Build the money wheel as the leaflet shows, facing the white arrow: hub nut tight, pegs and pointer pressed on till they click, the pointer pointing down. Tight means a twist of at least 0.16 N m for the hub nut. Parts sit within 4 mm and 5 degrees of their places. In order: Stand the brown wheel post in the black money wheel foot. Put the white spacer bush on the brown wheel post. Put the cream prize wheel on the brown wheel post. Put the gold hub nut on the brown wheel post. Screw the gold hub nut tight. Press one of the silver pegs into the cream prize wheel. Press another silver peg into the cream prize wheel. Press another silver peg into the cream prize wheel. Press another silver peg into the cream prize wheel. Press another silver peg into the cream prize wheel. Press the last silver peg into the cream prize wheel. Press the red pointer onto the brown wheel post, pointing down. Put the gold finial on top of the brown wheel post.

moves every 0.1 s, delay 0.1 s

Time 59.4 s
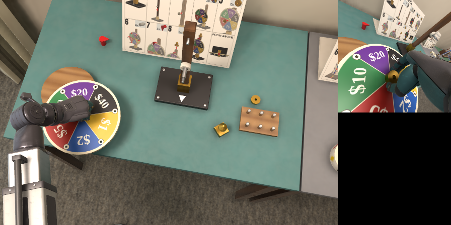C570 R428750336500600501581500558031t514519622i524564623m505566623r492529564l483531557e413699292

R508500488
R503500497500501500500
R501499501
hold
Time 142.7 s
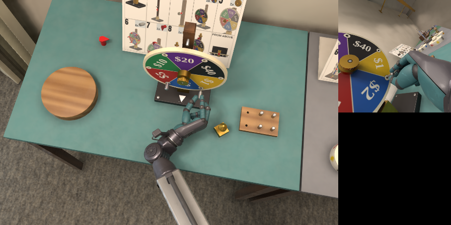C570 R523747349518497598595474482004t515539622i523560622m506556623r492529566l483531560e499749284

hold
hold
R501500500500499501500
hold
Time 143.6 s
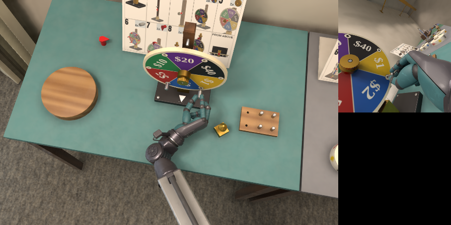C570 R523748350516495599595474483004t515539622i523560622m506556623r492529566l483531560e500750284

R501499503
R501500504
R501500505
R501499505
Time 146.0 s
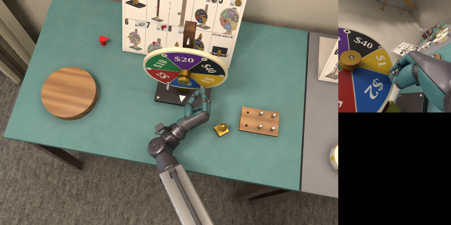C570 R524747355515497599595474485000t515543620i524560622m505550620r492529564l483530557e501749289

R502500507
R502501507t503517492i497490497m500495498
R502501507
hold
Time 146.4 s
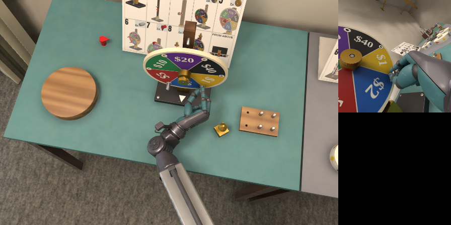C570 R524747356515497599595474485000t515543620i524560622m505550620r492529564l483530557e501749290

R503500506
hold
R502501506
hold
hold
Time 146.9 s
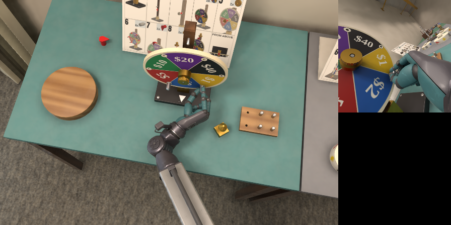C570 R524747356515497599595474485000t515544620i524561623m505550620r492529564l483530557e501749290

R502501503502500500500
R502501500505500500500
R502501500
Ri498489497
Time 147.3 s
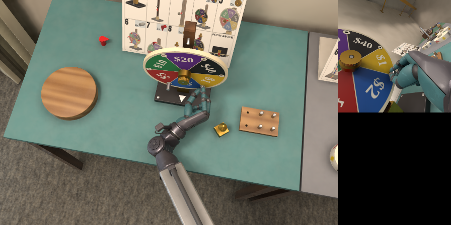C570 R524747356515492599595474483000t515544620i524561623m505550620r492529564l483530557e501751290

Rt501509495i498493498m500501499r499500502l500500502
R501501500t500495500i499501500m501510502r499501506l500500505
Rt500485502i500506501m501512502r499500509l500501511
Rt500483502i499505500m501514502r499502510l500501507
Rt500488502i499503500m501515502l500501504
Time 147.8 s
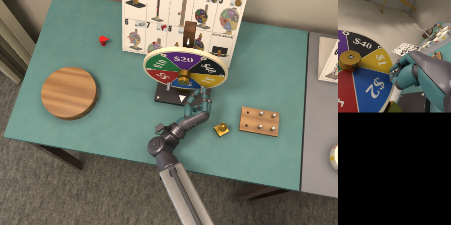C570 R524747355515492599595474483007t515539620i524565623m506556621r492529570l482530563e501751290

R501500501t500496500i499501499m501512501r500501503l500501502
Ri500500499m500504501r500501502l500501504
Ri500499499m500499500l500501504
Ri500499500m500497500r500500501
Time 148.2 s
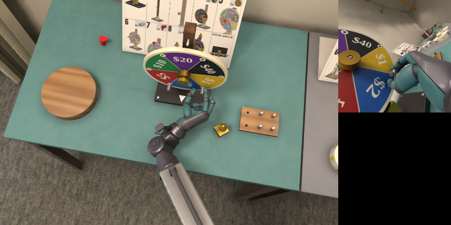C570 R524747355515492599595474483026t515528622i523568623m507571623r491531577l482532568e501751290

hold
Rm500498500
hold
R500500496
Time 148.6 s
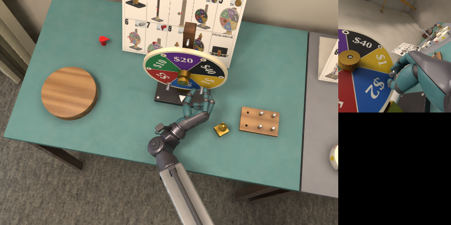C570 R524747355515492599595474483024t515528621i523567623m507568623r491531579l482532570e501751290

R498500485499500500500
R498500477495500500500
R502498479488501500500
R506497485484501501500
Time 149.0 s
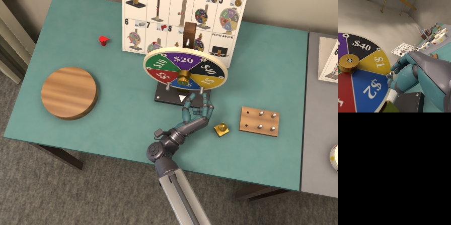C570 R524747348515498599595473485024t515528621i523567623m506567623r491531579l482532570e501747281

R511499489482500501500
R516500491481500501500
R520500493481500501500
R522500495481499501500
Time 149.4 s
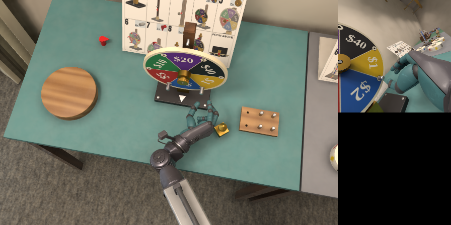C570 R528748343516522596595471491024t515528621i523567623m506567623r491531579l482532570e505739276

R524501496481499501500
R526501496481499501500
R528501496481499501500
R528501495482499501500
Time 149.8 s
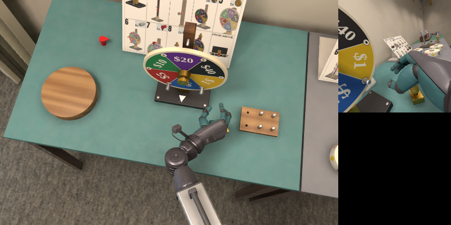C570 R538749341514549586596471501024t515528621i523567623m506567623r491531579l482532570e515728274

R529501496482499501500
R529500497481499502500
R529501496481499502500
R529501496481498501500
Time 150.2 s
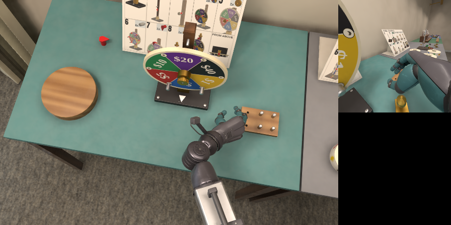C570 R551750338511571569596474511024t515528621i523567623m506567623r491531579l482532570e526718275

R529502497481498501500
R530503497481498501500
R530504497481498502500
R529505498481498502500
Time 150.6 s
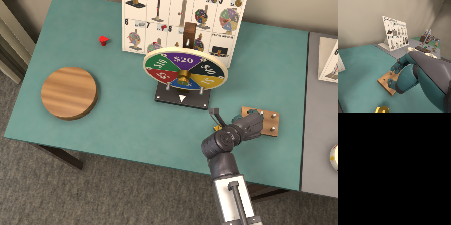C570 R563752336508588547596480520024t515528621i523567623m506567623r491531579l482532570e538711280

R526507498482497502500
R522509498482497502500
R517512498482497503500
R512513499484497503500
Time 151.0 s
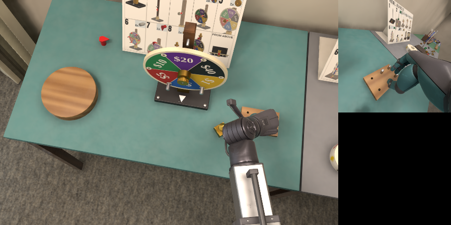C570 R574755333504598521595490528024t515528621i523567623m506567623r491531579l482532570e549707288

R509512500487497502500
R506509501491498501500
R503504501
hold
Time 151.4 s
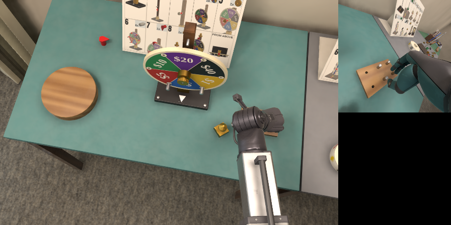C570 R578760332500600501594500533024t515528621i523567623m506567623r491531579l482532570e554707295

R501500500
hold
hold
R500511502i500499500m500499500
R500522503t500503500i500496500m500496500
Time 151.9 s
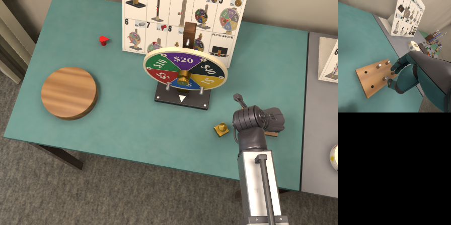C570 R579761332500600500594500533024t515528621i523567623m506567623r491531579l482532570e554708295

R500524502i500495500m500495500
R501519500t500504500i500495499m500495500
R501511499t499503500i500495499m500495500
Rt499503500m500495500
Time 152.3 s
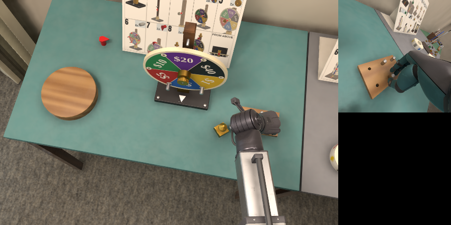C570 R579771333500600500594500533014t516532621i523561622m506561623r491531579l482532570e554715296

Rt500503500i500499500m500495500
Rt500503500m500495500
Rt500504500m500495500
Ri500499500m500495500
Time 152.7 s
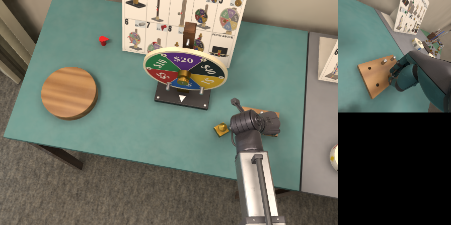C570 R579771333500600500594500533008t515535622i523560622m506555623r491531579l482532570e554716296

Rt500499500i500498499m500500499
Ri500497499m500501499
Ri500499500
Rt501505499i500504501m500497499r500500499
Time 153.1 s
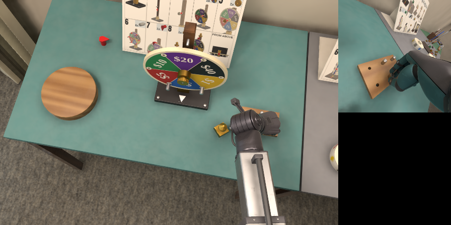C570 R579771333500600500594500533008t515534622i524558622m507555623r491531579l482532570e554716296

Rt501510497i500502500m499494498r500499496l501500497
Rl502499496
Rt500504499m500498500r500499496
Ri499496500r500499496l501499496
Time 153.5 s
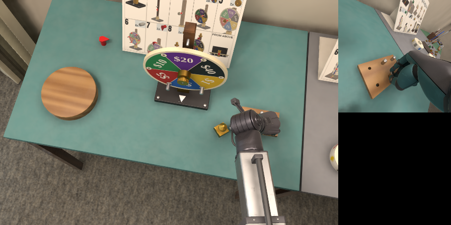C570 R579771333500600500594500533002t515540620i524562622m506550621r491531576l483531567e554716296

Rm500501501r500499496
Rr500499496l501500497
hold
Rt500501500i500499500m501500500r500500501l500500501
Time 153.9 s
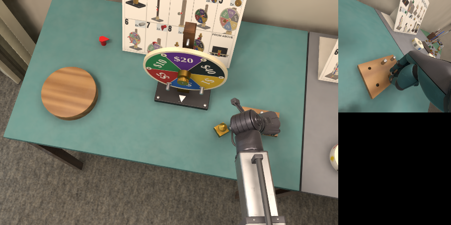C570 R579771333500600500594500533002t515539621i524561623m506550622r491529572l483531563e554716296

Rt501500500i500501500
Rt500499500i500502500m500501500
Ri500502500m500502500
Rt500499500i500503500m500502500
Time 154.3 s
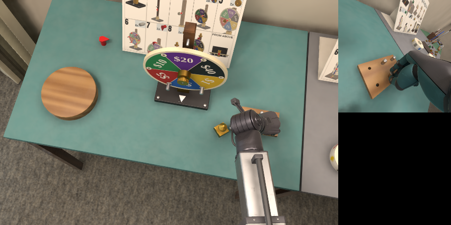C570 R579771333500600500594500533004t515538621i524563623m506550622r492529573l483531564e554716296

Rt500497500i500504500m500504500
Rt500494500i500507500m500508500r500501502l500501502
Rt500494500i500505500m500512501r500501503
Ri500500499r500501503l499501504
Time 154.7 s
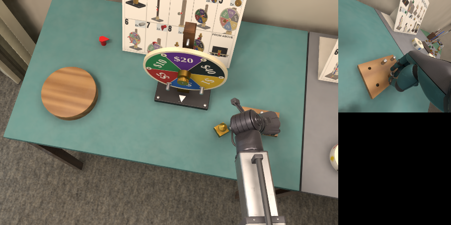C570 R579771333500600500594500533014t515534621i524569623m506557622r492530574l483531565e554716296

Rm500506501r500501502l500501505
Rt500499501i500497500r500501502l500501504
Rt500499501i500498500
R500500501i500498500
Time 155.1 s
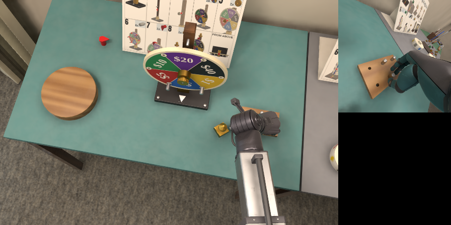C570 R579771333500600500594500533020t515531622i524567623m506565623r492531578l482532569e554716296

R500500502t500502500m500498500l500500501
Rt500505500i500496500m500495500
Rt500505500m500495500
Rt500505500i500496500m500495500
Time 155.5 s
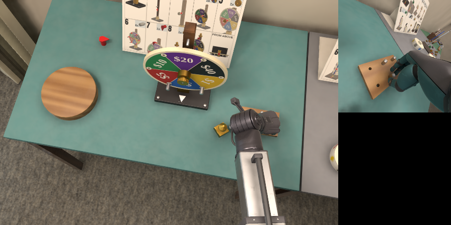C570 R578771333500600500594500533014t515533622i524564623m506562623r492532578l482532570e554716296

Rt500504500i500496499m500495500
Rt500504500i500495499m500495500
Rt500499500i500497500m500500499
Rm500500499
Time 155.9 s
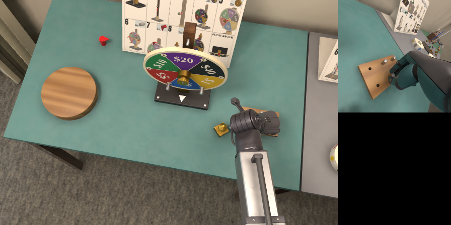C570 R579771333500600500594500533007t515536623i524558622m507558624r492532578l482532570e554716296

Ri500498499
Ri500496499
hold
Ri500503501
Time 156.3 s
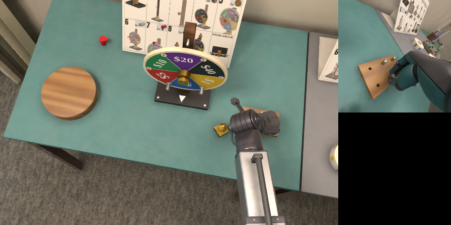C570 R578771333500600500594500533007t515535622i524556621m507558623r492532578l482532570e554716296

Rt500505498i500501500m500498499
Rt500507498i499499500r500499496l501500498
Rl501499497
Rt500504499m499497499r500499496l501499496
